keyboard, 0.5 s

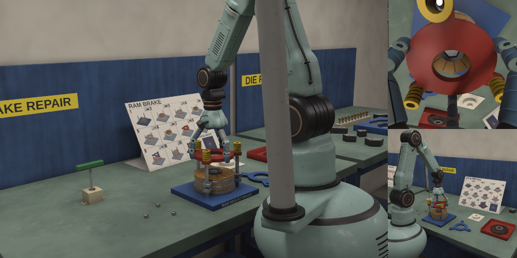R 56 352 1225, 0 100 -1, -54 1 84, 124, tips 0 -71 148, 60 34 148, -60 35 148. Base. Camera 491, -1 21 98, 100 3 0

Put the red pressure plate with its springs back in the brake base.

> a1 f47 x15
